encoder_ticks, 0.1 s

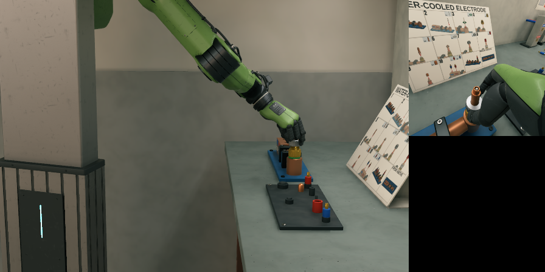R joints -19 46 95 -81 142, 328 -558 115, 39 -22 -89, -48 -87 0, 18, tips 14 23 124, 15 68 125, 7 44 68, -10 40 61. Torso joints 914. Base. Camera -1621 -939 560, 92 31 -22, 32 -95 1
1834,2576,3132,1129,3665,18,14,23,124,15,68,125,7,44,68,-10,40,61,914,0,0,2048

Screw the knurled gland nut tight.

2013,2499,3011,906,3753,3,16,37,121,16,55,121,7,44,65,-10,41,58,914,0,0,2048
